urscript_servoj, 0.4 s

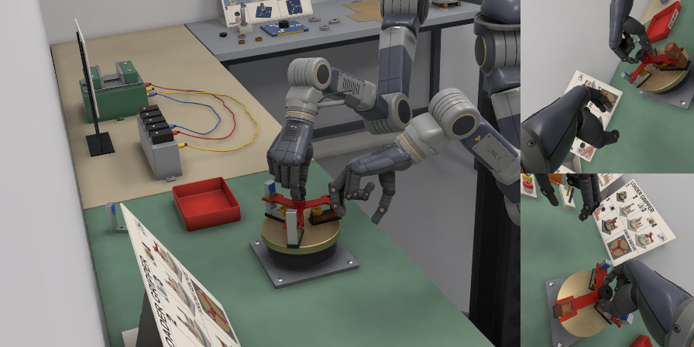R joints -51 53 22 71 -9 -85 -16, 516 171 1006, 0 0 -100, 70 71 0, 13, tips 11 27 124, 20 67 125, 6 44 70, -10 41 62, -21 41 56. L joints 75 37 -43 112 56 -86 -38, 469 360 1043, 33 13 -94, -83 51 -22, 46, tips 15 -16 124, 24 -77 125, 6 -77 125, -10 -40 66, -22 -39 60. Torso joints 622. Base. Camera 921 1373 1673, -24 -87 -44, -95 30 -8
servoj([-0.8864, 0.9246, 0.3814, 1.2399, -0.1550, -1.4792, -0.2792]) # right
rq_move(221) # right
set_thumb([0.011, 0.027, 0.124]) # right
set_index([0.020, 0.067, 0.125]) # right
set_middle([0.006, 0.044, 0.070]) # right
set_ring([-0.010, 0.041, 0.062]) # right
set_little([-0.021, 0.041, 0.056]) # right
servoj([1.3014, 0.6466, -0.7574, 1.9568, 0.9727, -1.4983, -0.6689]) # left
rq_move(134) # left
set_thumb([0.015, -0.016, 0.124]) # left
set_index([0.024, -0.077, 0.125]) # left
set_middle([0.006, -0.077, 0.125]) # left
set_ring([-0.010, -0.040, 0.066]) # left
set_little([-0.022, -0.039, 0.060]) # left
set_torso([0.622])
set_base([0.000, 0.000, 0.0000])

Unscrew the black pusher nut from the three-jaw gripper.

servoj([-0.8850, 0.9260, 0.3817, 1.2373, -0.1552, -1.4783, -0.2808]) # right
rq_move(255) # right
set_thumb([0.003, 0.041, 0.123]) # right
set_index([0.028, 0.055, 0.123]) # right
set_ring([-0.010, 0.041, 0.061]) # right
servoj([1.3010, 0.6470, -0.7574, 1.9554, 0.9728, -1.4977, -0.6694]) # left
rq_move(133) # left
set_middle([0.006, -0.076, 0.125]) # left
set_ring([-0.010, -0.041, 0.066]) # left
set_little([-0.021, -0.039, 0.059]) # left
set_base([0.000, 0.000, -0.0002])
